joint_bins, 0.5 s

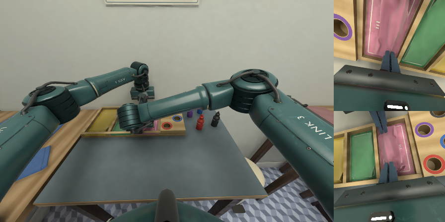R joints 99 -3 -103 95 -124 80 101, 483 109 44, 66 5 -75, 8 -100 0, 3. L joints 90 15 -87 54 -93 91 -136, 609 118 40, 4 0 -100, -8 100 0, 2. Torso joints 254. Base. Head 0 37. Camera 116 0 396, 80 0 -60, 0 -100 0

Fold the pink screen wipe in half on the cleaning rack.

136 125 139 124 140 139 126 4 138 126 131 125 132 137 119 2 128 128 128 128 128 128
